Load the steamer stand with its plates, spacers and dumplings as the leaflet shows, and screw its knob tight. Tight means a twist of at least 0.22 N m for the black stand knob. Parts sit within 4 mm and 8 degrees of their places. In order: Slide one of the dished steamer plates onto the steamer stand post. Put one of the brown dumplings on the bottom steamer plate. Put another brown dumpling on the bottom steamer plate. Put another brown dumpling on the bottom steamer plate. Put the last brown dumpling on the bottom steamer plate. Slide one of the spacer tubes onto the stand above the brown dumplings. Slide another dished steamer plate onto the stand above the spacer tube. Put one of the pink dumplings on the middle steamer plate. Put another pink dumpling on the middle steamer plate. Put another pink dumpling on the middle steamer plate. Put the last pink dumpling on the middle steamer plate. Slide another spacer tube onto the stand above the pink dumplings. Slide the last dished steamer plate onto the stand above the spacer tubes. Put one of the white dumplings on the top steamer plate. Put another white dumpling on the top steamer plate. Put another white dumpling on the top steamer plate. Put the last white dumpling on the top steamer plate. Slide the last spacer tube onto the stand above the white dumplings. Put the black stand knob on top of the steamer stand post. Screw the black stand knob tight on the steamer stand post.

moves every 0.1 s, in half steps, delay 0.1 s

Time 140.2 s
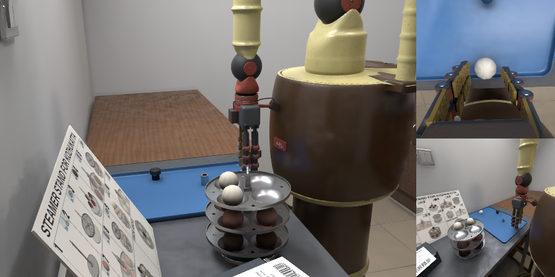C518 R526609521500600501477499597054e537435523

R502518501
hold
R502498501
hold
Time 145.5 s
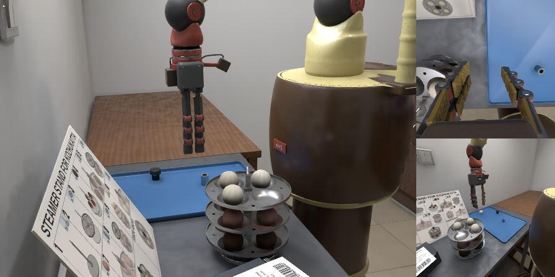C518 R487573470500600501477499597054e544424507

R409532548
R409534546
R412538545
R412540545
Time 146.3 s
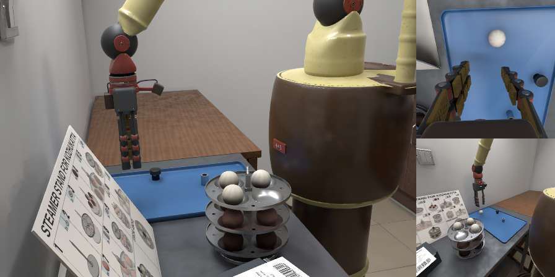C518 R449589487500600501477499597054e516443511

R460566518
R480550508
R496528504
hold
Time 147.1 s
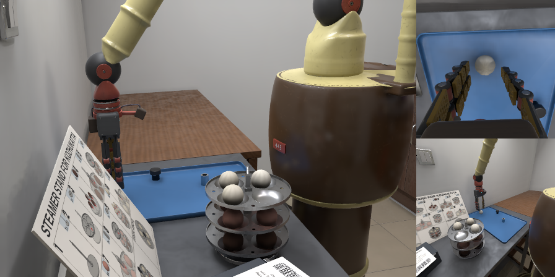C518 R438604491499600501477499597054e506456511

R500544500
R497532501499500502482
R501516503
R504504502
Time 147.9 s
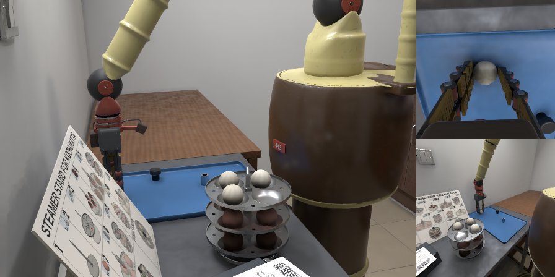C518 R438613491499600501477499597039e504463510

hold
R502498501500500500495
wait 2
R502474501
R505448498
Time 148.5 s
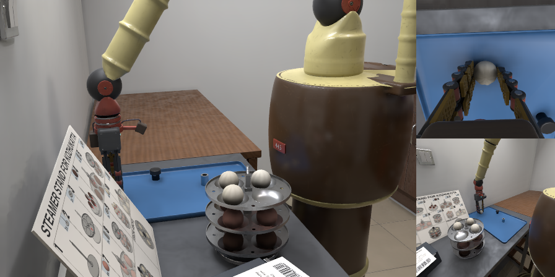C518 R438613491499600501477499597038e503463510

R520422488
R541416476
R557418464e547442486
R569428456e552450481
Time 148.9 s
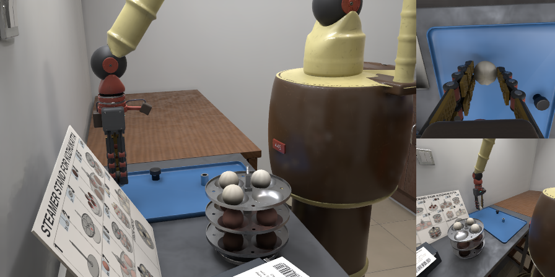C518 R443598487498600501477499597038e510452510

R576440451
R577446445499500497500
R583450443
R584450444
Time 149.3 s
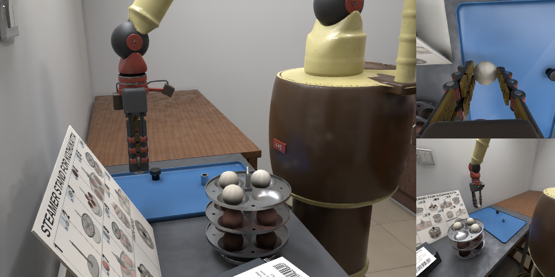C518 R459585477498600501477499597038e523439507

R585452442
R583452441
R583452441
R583452443
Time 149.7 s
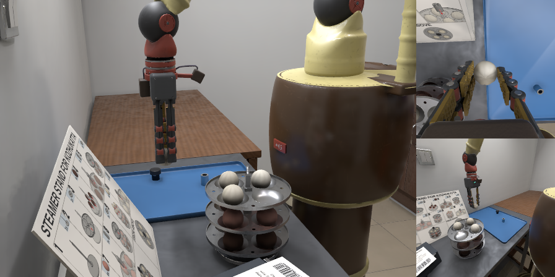C518 R477576464498600501477499597038e536430503

R583452443
R583452443
R583454443
R583458443
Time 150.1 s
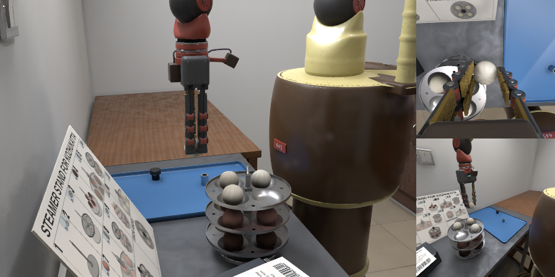C518 R494566452498600501477499597038e549422501

R585464442
R588472441
R589490440
R585512442
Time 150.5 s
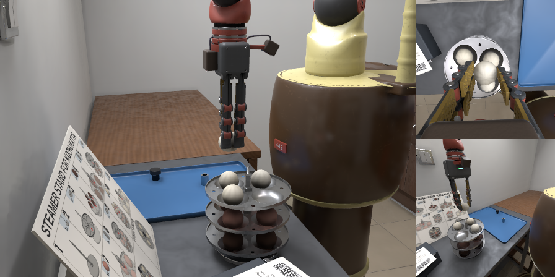C518 R512560439498600501477499597038e559418499

R574542452
R557568464
R537578480
R518572491
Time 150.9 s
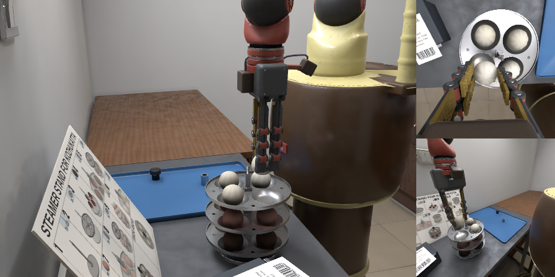C518 R526571430499600502477498597038e562422491

R507554499
R504536502
R504518502
hold
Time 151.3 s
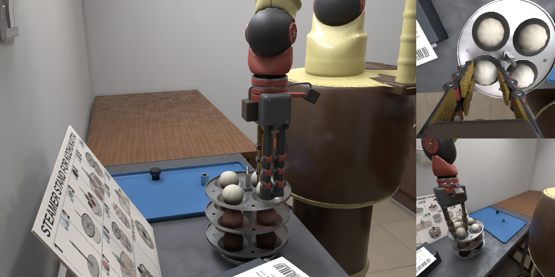C518 R527581429499600501477499597038e560428485

hold
hold
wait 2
R500496504
R500494504
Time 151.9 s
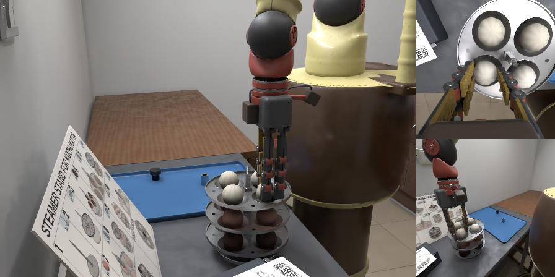C518 R528582429499600501477499597038e560429484

hold
hold
hold
R504500502
R505502503500500500514
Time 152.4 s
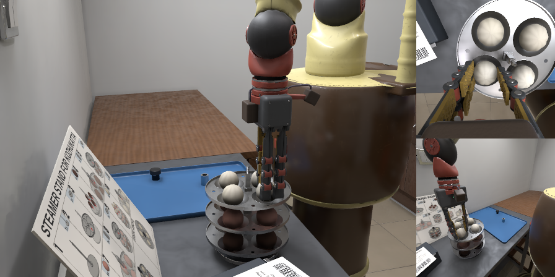C518 R527582429499600501477499597038e560429484

R505502503500500500510
hold
hold
hold
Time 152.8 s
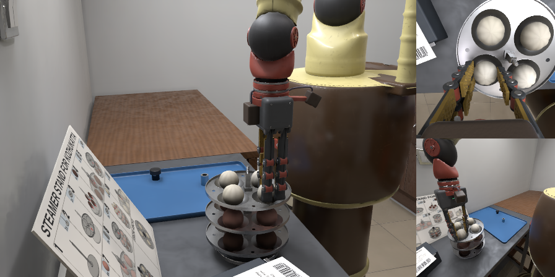C518 R528583429499600501477499597038e560429484

hold
hold
hold
hold
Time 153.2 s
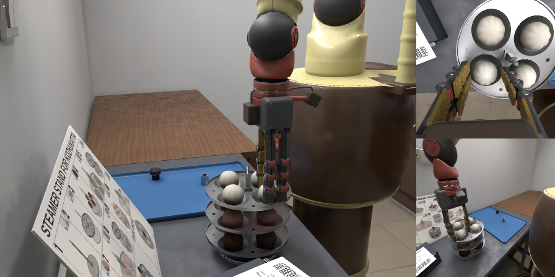C518 R528583429499600501477499597052e560429484

hold
R501492503
R501474503
R500452504500500500488
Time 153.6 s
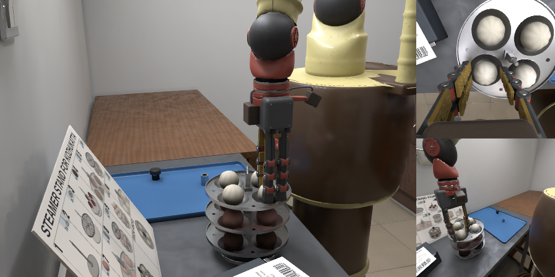C518 R528582429499600501477499597048e560429484

R495436522
R489432548
R478444574
R469466592
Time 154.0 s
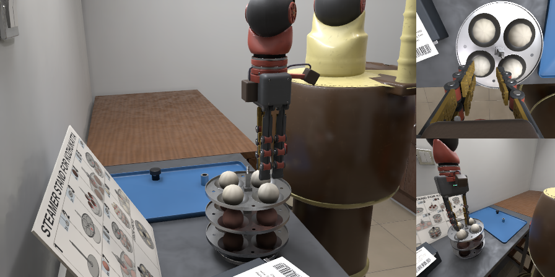C518 R527571433499600501477499597037e563421492

R465494601
R464516603
R465528601
R465534601
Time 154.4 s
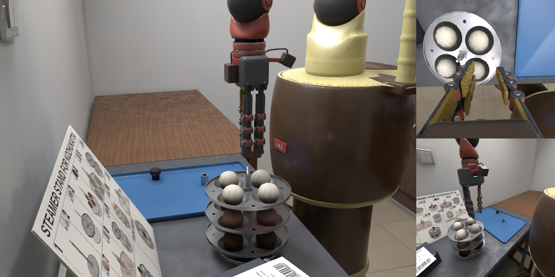C518 R519569453500600500477500597037e562417503

R466538602
R467540605
R467538605
R467536605
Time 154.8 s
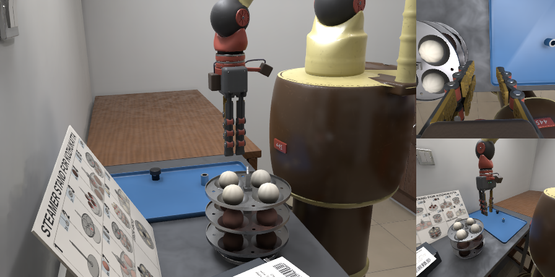C518 R512577474500600500477500597037e556419509

R466536602
R465540601
R466544599
R468550598
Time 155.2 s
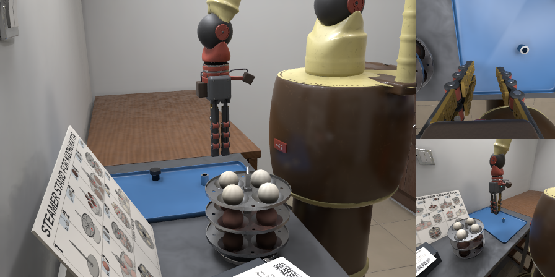C518 R504585495500600500477500597037e548423516

R473560589
R476568575
R484566550
R492556525
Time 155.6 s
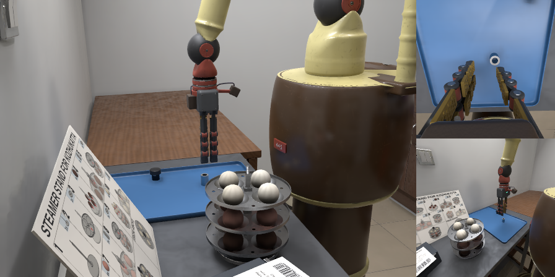C518 R498597513500600500477500597037e536431523

R500532509
hold
hold
hold
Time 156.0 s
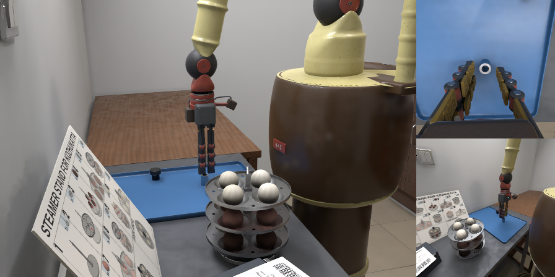C518 R496605516500600501477499597037e530437523

R500512500
R498526499
R498530499
R500524500500500500480
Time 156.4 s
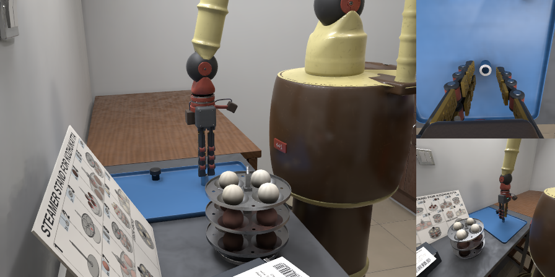C518 R496608515499600501477499597037e529440523

R502512501
R504502502
hold
hold
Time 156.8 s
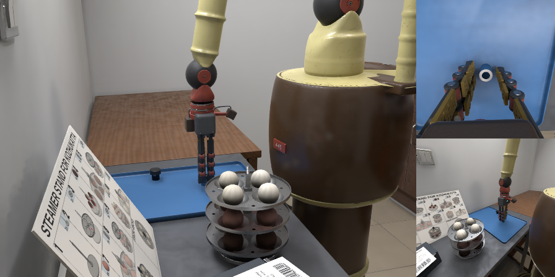C518 R496612515499600501477499597037e526443522

hold
hold
hold
hold
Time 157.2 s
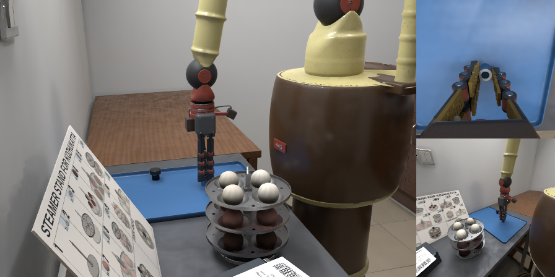C518 R496612515499600501477499597020e526443522

R501498503499500502495
R502494501
R500476500
R500452496500498500500
R504430479500494500500
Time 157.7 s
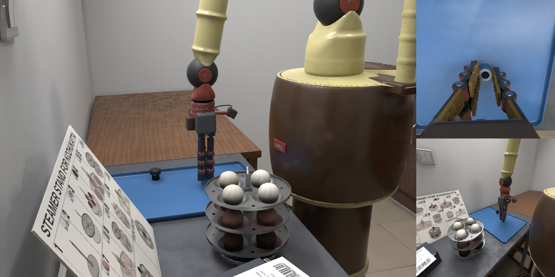C518 R496610515499600501477499597020e528441522

R512420459501492498500
R517424435501490498500
R521436419499488497500
R523448411498488499500
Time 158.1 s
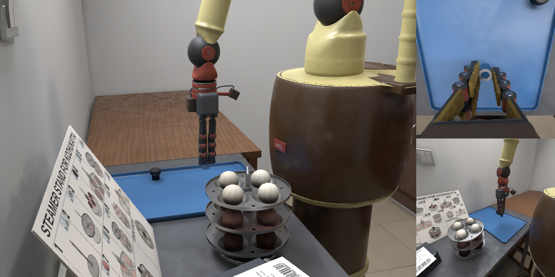C518 R498595507498600501472498596020e538430519

R526454408498488499500
R527456406498488499500
R525458405496490498500
R524458404497490496500
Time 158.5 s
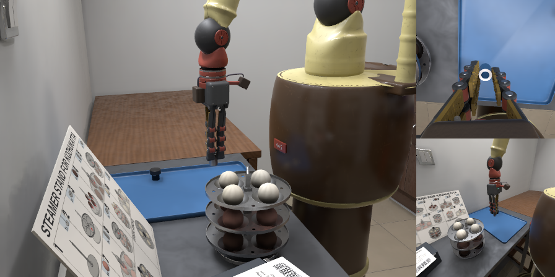C518 R503585487498600502463498593020e547423512

R521458405499488497500
R520456403498488499500
R522458403496488498500
R524458404496488498500
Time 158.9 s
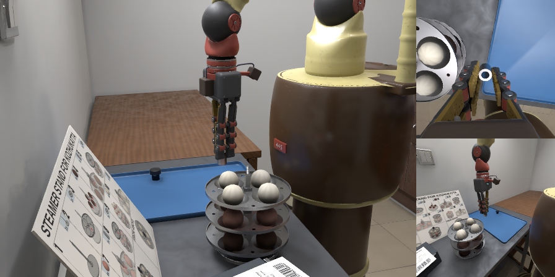C518 R508576467498600502456498590020e553420505

R524460404498488499500
R525462407498490499500
R525462412498490499500
R518466429498492499500
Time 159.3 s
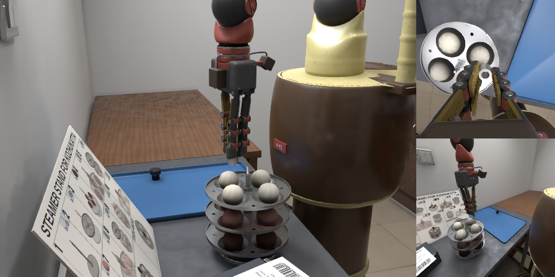C518 R513568446498600501449498586020e557419498

R512474450
R507486477
hold
hold
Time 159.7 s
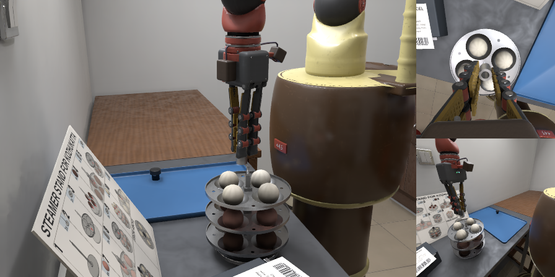C518 R516563435498600501446498584020e559418494

hold
R511500510
R521504515
R518512513
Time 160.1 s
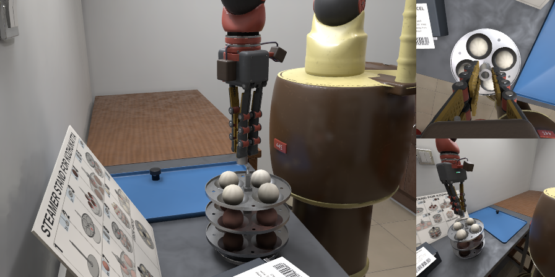C518 R516564435499600500446499584020e559418494

R508516506
R503520504
R499520502
R501518503
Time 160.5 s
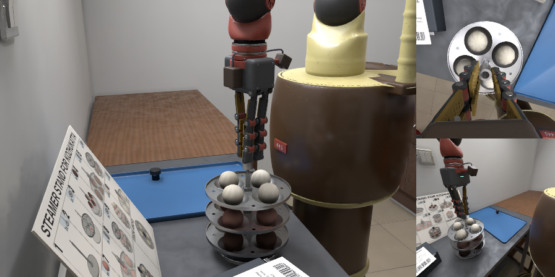C518 R519568437499600501446499584020e559419493

R503516504
R501508503
hold
hold
